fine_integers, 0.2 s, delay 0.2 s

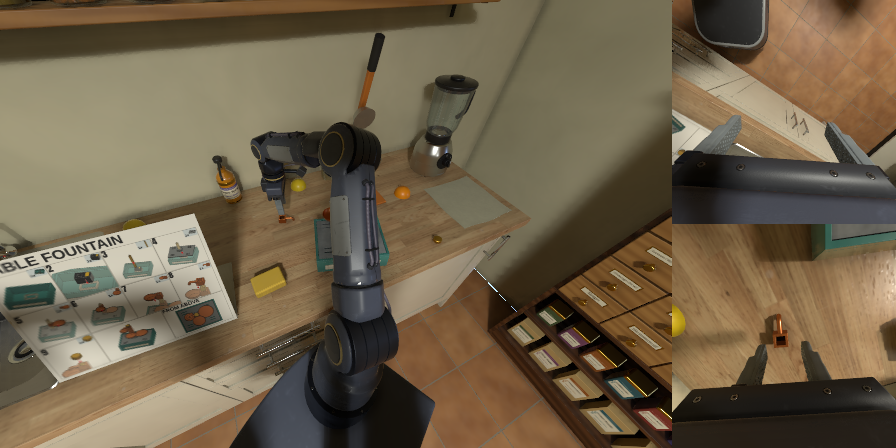R 514 -426 82, -1 0 -100, -65 76 1, 44. L 392 398 213, 0 0 -100, 0 100 0, 110. Base. Head -54 48. Camera 19 -64 638, 39 -54 -74, -81 -59 0
51443,-42645,8205,10853,-29416,-59,4403,39183,39778,21308,0,-31396,1,11000,0,0,0,-9422,8371

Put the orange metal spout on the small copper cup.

52454,-42504,5442,10865,-29436,-40,4403,39194,39781,21306,0,-31403,4,11000,8,3,5,-9416,8371
